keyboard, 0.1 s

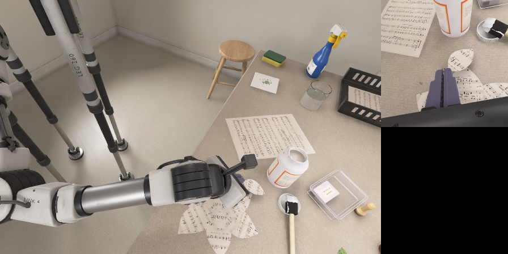R 158 500 236, 60 71 37, 53 -1 -85, 2. Camera 1324, 5 77 63, 100 -6 0

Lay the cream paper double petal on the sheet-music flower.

> a12 r1 s9 e4 x2
